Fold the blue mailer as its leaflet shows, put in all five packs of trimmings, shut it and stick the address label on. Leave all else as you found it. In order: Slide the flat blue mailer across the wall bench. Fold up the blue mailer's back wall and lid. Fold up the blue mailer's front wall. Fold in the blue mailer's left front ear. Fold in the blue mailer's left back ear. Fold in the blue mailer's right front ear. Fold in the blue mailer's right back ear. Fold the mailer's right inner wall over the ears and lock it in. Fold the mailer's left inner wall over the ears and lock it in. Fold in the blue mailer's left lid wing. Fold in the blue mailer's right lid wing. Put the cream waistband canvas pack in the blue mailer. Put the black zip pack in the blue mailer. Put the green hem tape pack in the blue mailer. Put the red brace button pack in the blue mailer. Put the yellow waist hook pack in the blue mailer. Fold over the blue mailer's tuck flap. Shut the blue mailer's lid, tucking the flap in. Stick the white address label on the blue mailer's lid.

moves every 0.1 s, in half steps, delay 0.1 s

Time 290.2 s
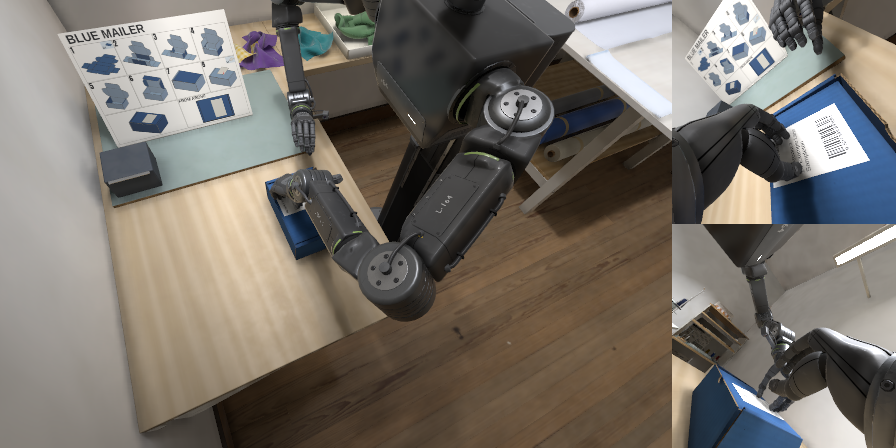C560 R499670401512544411506410456017t513525605i518554605m503554605r490554602l477556592e480611489 L488681368501600499565499424035t513484604i517437605m503437605r490436602l477434592e534610288

L551480522e509504495
L553496524
L536512516
L516524506
L504526501
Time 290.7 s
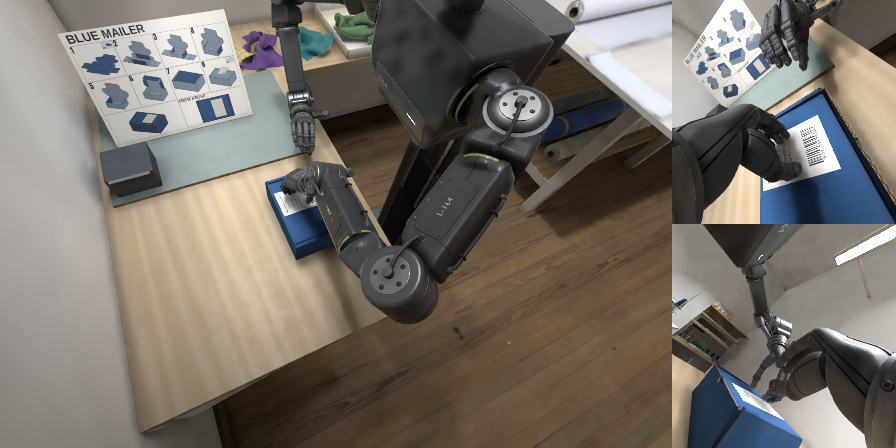C560 R499670401512544411506410457017t513525605i518554605m503554605r490554602l477556592e480611489 L495679371501600499565498424035t513484604i518437606m503436605r490436602l477434592e535611287

L504520499
hold
L503498497
L506482498
L526476509
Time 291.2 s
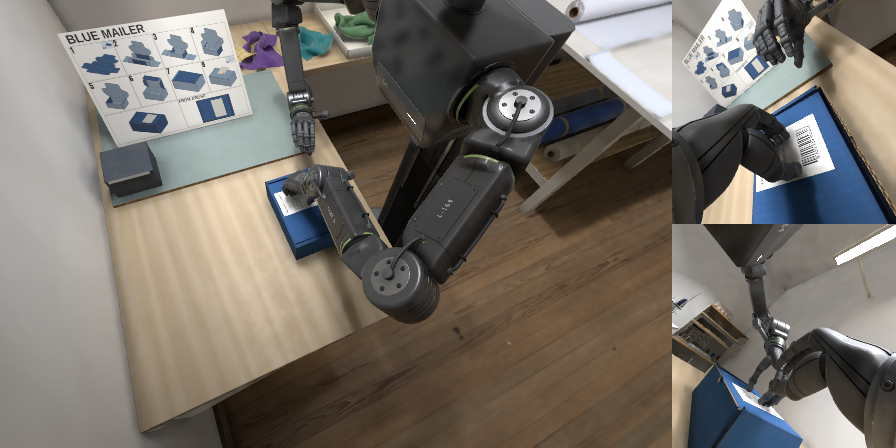C560 R499670401512544411506410456017t513525605i518554605m503554605r490554602l477556592e480611489 L496681371501600499566499424035t513484604i517437605m503437605r490436602l477434592e536613287

L549478523
L551496524
L536512516
L517522507
L507526502
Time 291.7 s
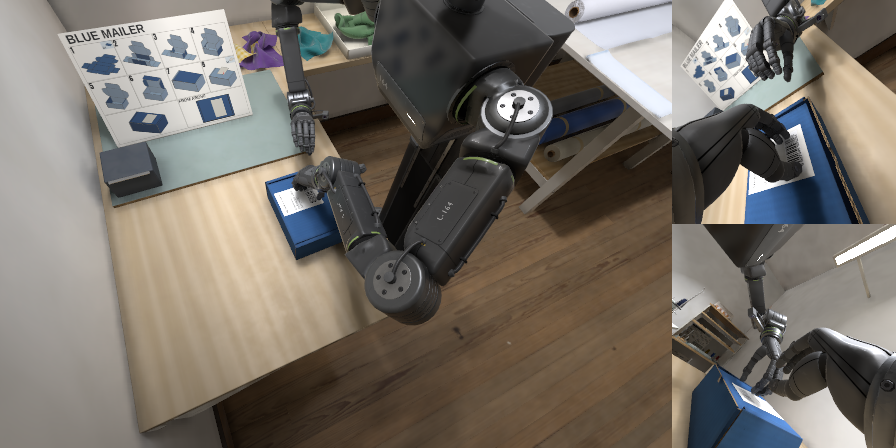C560 R499670401512544411506410457017t513525605i518554605m503554605r490554602l477556592e480611489 L503679374501600498566498424035t513484604i518437606m503436605r490436602l477434592e538615287

L504520501
hold
L504498501
L504480499t500502500i500497500m500498501r500498500l500498500e491482497
L506454479t500507500i501491500m501491501r500493500l500493500e501456477
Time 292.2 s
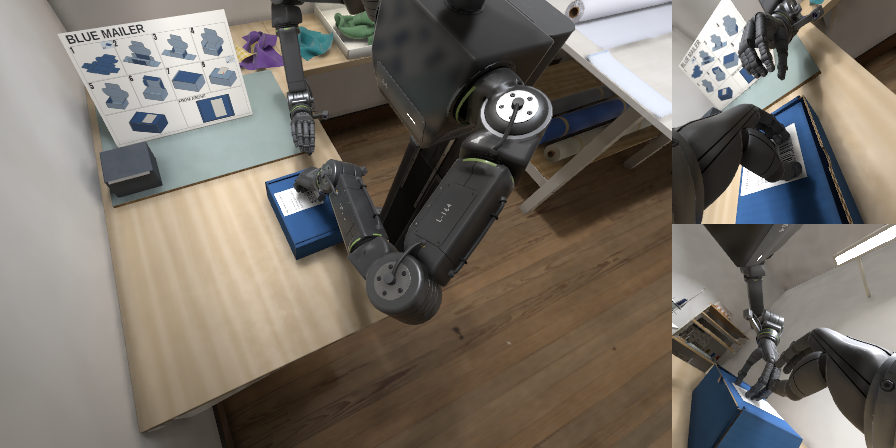C560 R499670401512544411506410456017t513525605i518554605m503554605r490554602l477556592e480611489 L503682374501600499566499424035t513484604i517437605m503437605r490436602l477434592e538617288

L510430451t500502500i500498500m500498500r500499500l500499500
L515434416t500506500i500495500m500495500r500495500l500495500
R504498499 L515450391t500502500i500499500m500500499r500499500
L518468378t500507500i500494500m500494500r500493500l500494500
L517478374t500501500i500499500m500499500r500499500
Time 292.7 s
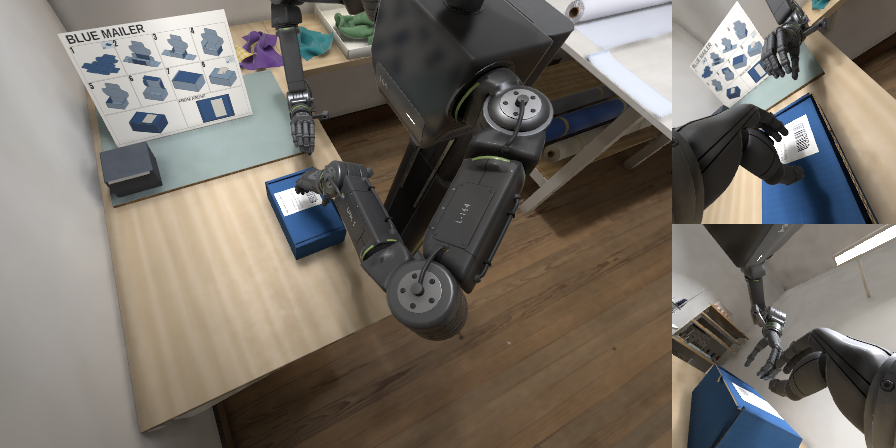C560 R499670401512544411506410457017t513525605i518554605m503554605r490554602l477556592e480611489 L505671363501600498565498424047t512490604i518430605m503431605r490431602l477428592e545605279

L517482374t500506500i500495500m500494500r500494500l500496499e602426457
L517484376500500500500t500510500i500491500m500490500r500490500l500493497e597430469
L512486407t500515500i500487500m500485500r500485500l500490495
L507490446t500514499i500490500m500486500r500490500l500491496
Li500493499r500493500
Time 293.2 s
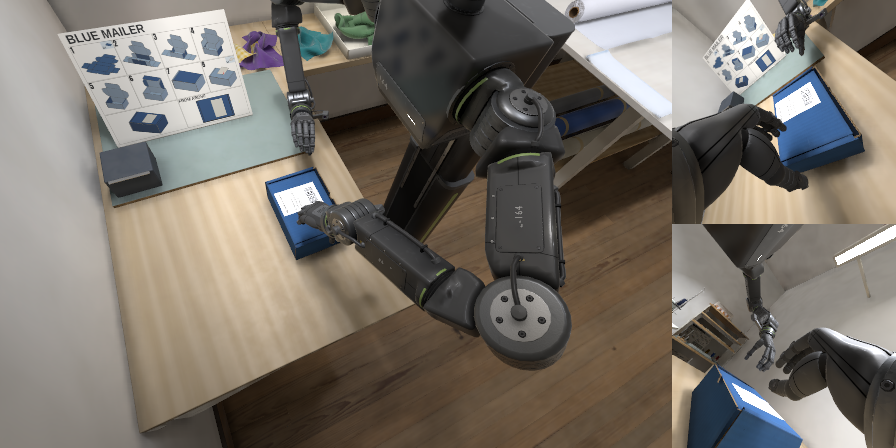C560 R499670401512544411506410456017t513525605i518554605m503554605r490554602l477556592e480611489 L508667338501600499565499424071t512502605i518419606m503419606r490418603l477420590e566591270

Li500496499r500496500l499495497
hold
L502500501
Rr500501500 Ll500500501
R502494501t500494500i500506500m500506500r500506500l500506500 L502500501
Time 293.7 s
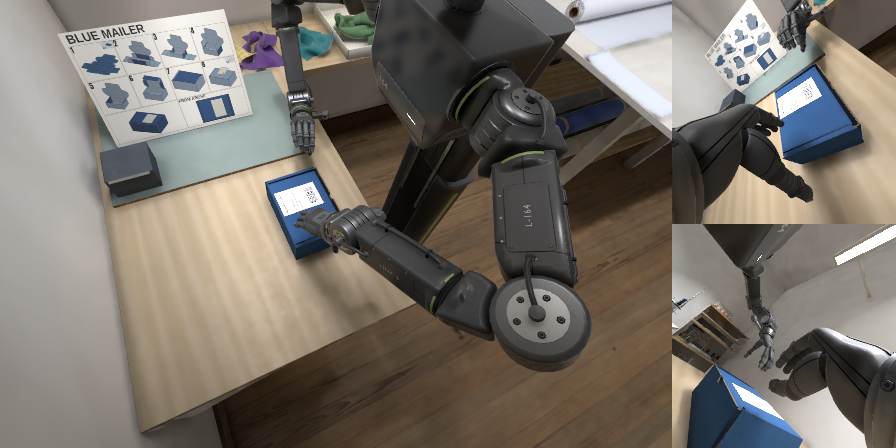C560 R499670401512544411506410456017t513525605i518554605m503554605r490554602l477556592e480611489 L508667335501600499565498424081t512511603i518412605m503410605r489410603l476412585e568589269

R502484506i500507500m500507500 Ll500501500
R500474506i500505500m500505500e498478509
R500470508t500496500i500504500m500504500r500504500l500503500e497472509
R500470508t500496500i500504500m500504500r500504500l500504500e493470506
R498470509t500495500i500505500m500505500r500505500e496470507 Ll499497498
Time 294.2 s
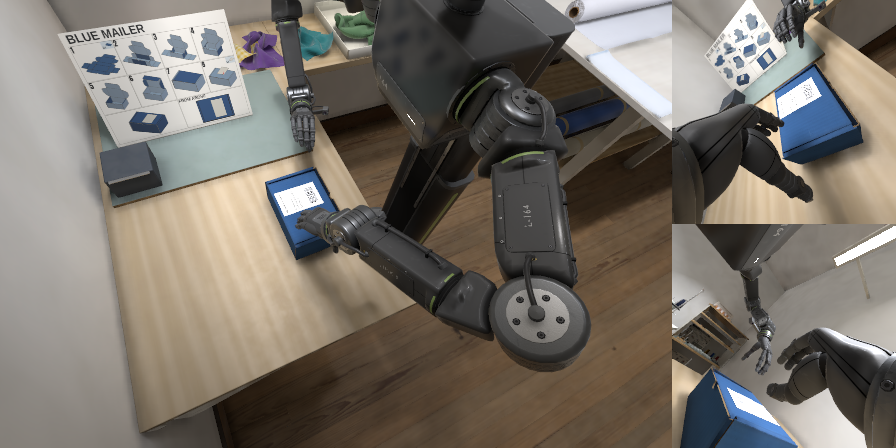C560 R499666402512544411506410456031t513518605i518561605m503561605r490561602l477563592e480608491 L508667335501600499565498424081t512511603i518412605m503410605r489410603l477415587e568590269

R498470507t500496500r500504500l500504500e495472506
R498468507t500492500i500508500m500508500r500508500l500509500e497472505
R500476506t500487500i500512500m500512500r500512500l500511499e499480504
R501484504t500484500i500516500m500516500r500515500l500512497e501490502
Rt500482499i500517499m500517500r500514499l500512496e501496502
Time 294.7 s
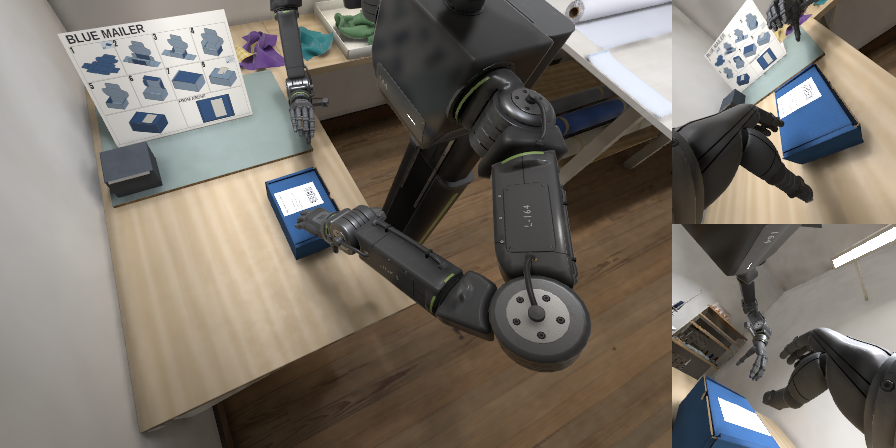C560 R498660404512544411506410456055t513506605i518574606m503574605r489574603l477575591e479602493 L508667335501600499565498424081t512511603i518412605m503410605r489410603l477415587e568590269

Rt500486498i500512498m500513500r500513499l500510496
Rr500509500
Rt500497499r500505500l500504498
hold
hold
Ri500504499
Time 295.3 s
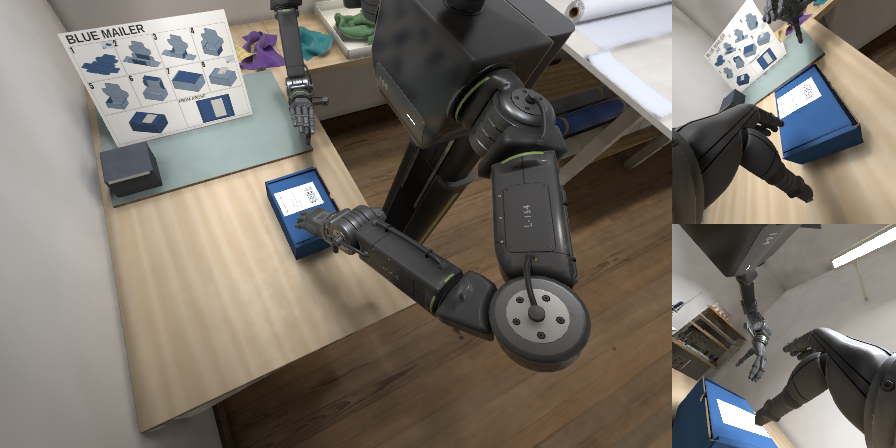C560 R498659404512544411506410456081t513489603i518585605m503589605r489590602l477588586e479601493 L508667335501600499565498424081t512511603i518412605m503410605r489410603l477414587e568590269

R502498501
hold
hold
hold
B496500500
B486500500
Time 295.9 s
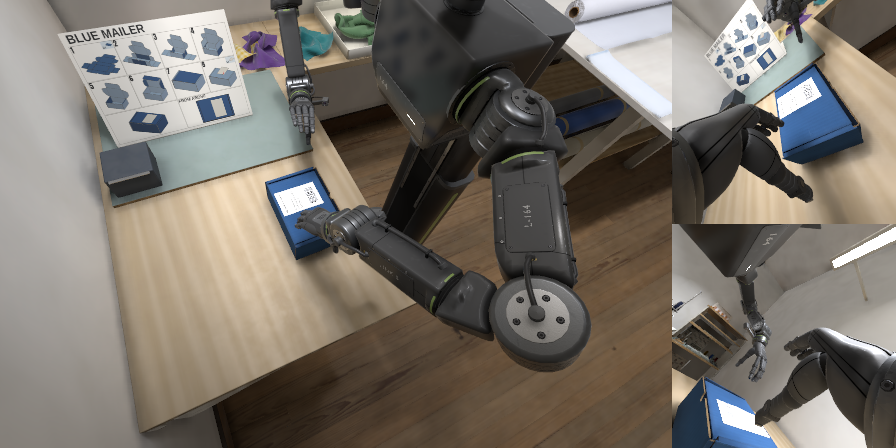C560 R498659404512544411506410456081t513489603i518588604m503589605r489590602l477588586e480601493 L508667335501600499565498424081t512511603i518412605m503410605r489410603l477414587e568590269

B473500500
B460500500
R512496505 B449500500
B443500499
B440500499
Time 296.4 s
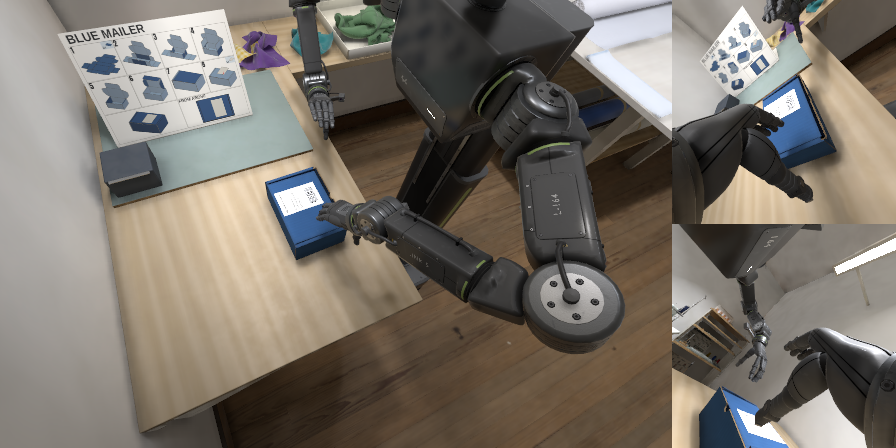C560 R513659411512544411506410456081t513489603i518588604m503589605r489590602l477588586e495601501 L523667342501600499565498424081t512511603i518412605m503410605r489410603l477413586e584590276

B440500500
B443500500
B450500500
B460500500
B472500500
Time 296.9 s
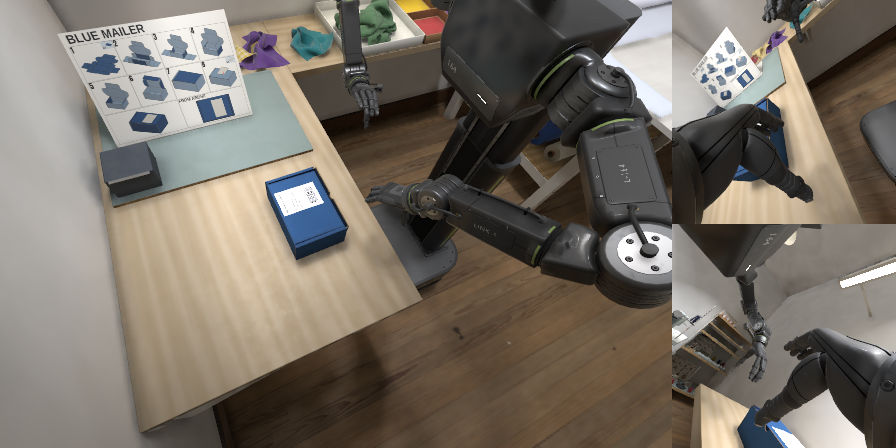C560 R542659425512544411506410457081t513489603i518588604m503589605r489590602l477588586e524601513 L552667356501600499565498424081t512511603i518412605m503410605r490410603l477413586e611590290

B486500499
hold
R493502496500500500500
hold
hold
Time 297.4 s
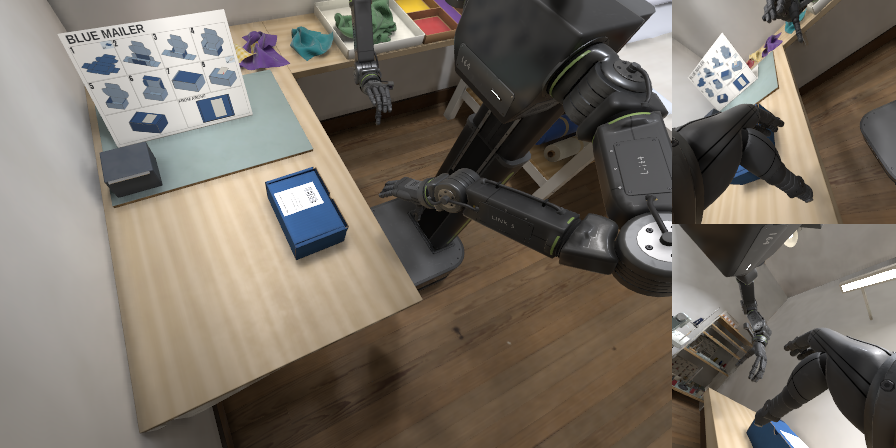C560 R549659428512544411506410456081t513489603i518588604m503589605r489590602l477588586e531601517 L558667359501600499565498424081t512511603i518412605m503410605r490410603l477413586e618590293

hold
hold
hold
hold
L500500500
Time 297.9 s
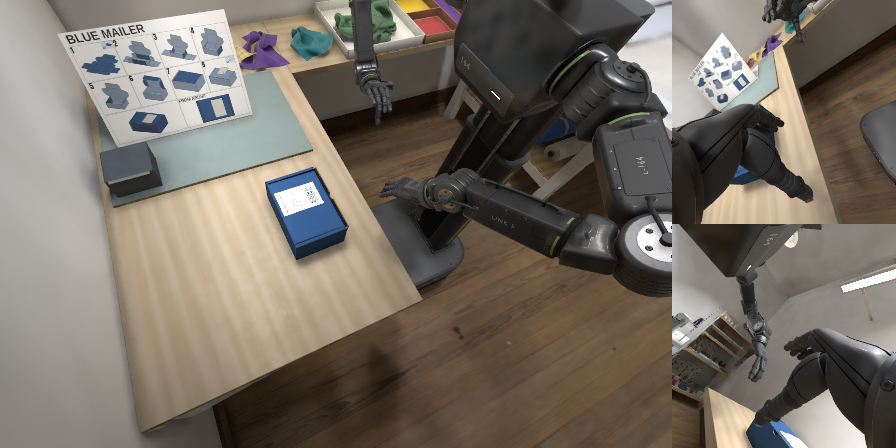C560 R549659428512544411506410457081t513489603i518588604m503589605r489590602l477588586e531601517 L559667359501600499565498424081t512511603i518412605m503410605r490410603l477413586e618590293

hold
hold
hold
hold
hold
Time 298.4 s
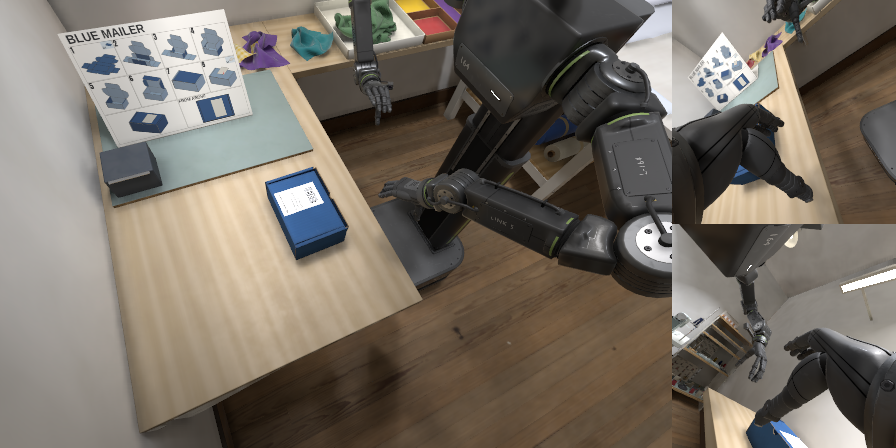C560 R549659428512544411506410457081t513489603i518588604m503589605r489590602l477588586e531601517 L558667359501600499565498424081t512511603i518412605m503410605r490410603l477413586e618590293

hold
hold
hold
hold
hold
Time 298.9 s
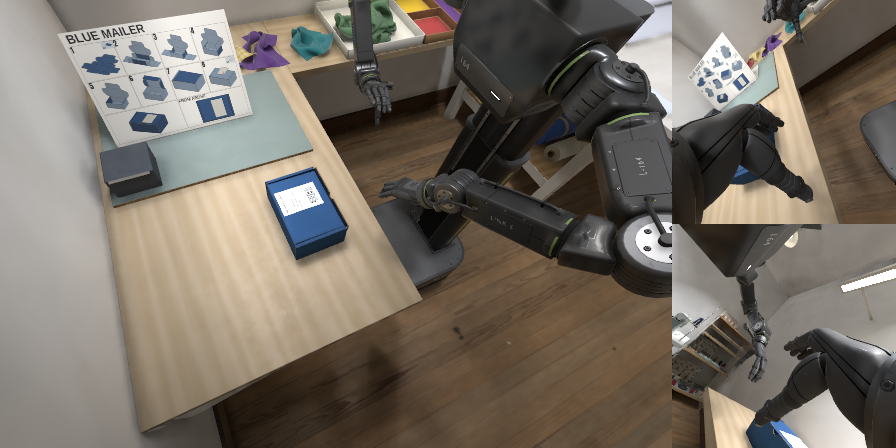C560 R549659428512544411506410457081t513489603i518588604m503589605r489590602l477588586e531601517 L558667359501600499565498424081t512511603i518412605m503410605r490410603l477413586e618590293

done
